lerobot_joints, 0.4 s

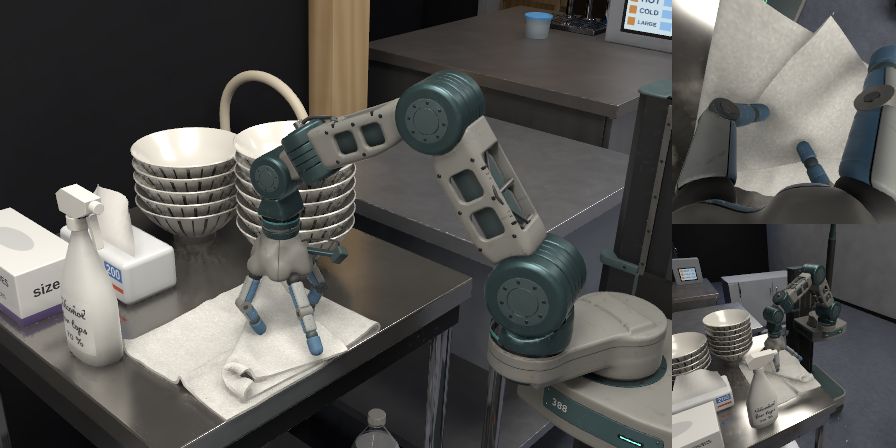R joints 20 56 28 98 0 55 -57, 320 -450 846, 0 0 -100, 95 -31 0, 60, tips 0 -39 157, 124 0 138, 0 39 158, -124 0 138. Torso joints 517. Camera 1116 430 1583, -65 -62 -43, -69 72 1
{"j1.pos": 20.0, "j2.pos": 55.5, "j3.pos": 27.6, "j4.pos": 97.8, "j5.pos": -0.4, "j6.pos": 54.7, "j7.pos": -56.9, "grip.pos": 37, "thumb_x.pos": 0.0, "thumb_y.pos": -39.2, "thumb_z.pos": 157.5, "index_x.pos": 123.8, "index_y.pos": 0.0, "index_z.pos": 138.3, "middle_x.pos": 0.0, "middle_y.pos": 39.5, "middle_z.pos": 157.6, "ring_x.pos": -123.8, "ring_y.pos": 0.0, "ring_z.pos": 138.2, "t1.pos": 516.7}

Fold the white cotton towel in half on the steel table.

{"j1.pos": 21.4, "j2.pos": 55.6, "j3.pos": 25.0, "j4.pos": 97.0, "j5.pos": -0.2, "j6.pos": 58.2, "j7.pos": -58.6, "grip.pos": 25, "thumb_x.pos": 0.0, "thumb_y.pos": -27.4, "thumb_z.pos": 157.5, "index_x.pos": 123.8, "index_y.pos": 0.0, "index_z.pos": 138.3, "middle_x.pos": 0.0, "middle_y.pos": 27.5, "middle_z.pos": 157.6, "ring_x.pos": -123.8, "ring_y.pos": 0.0, "ring_z.pos": 138.3, "t1.pos": 516.6}
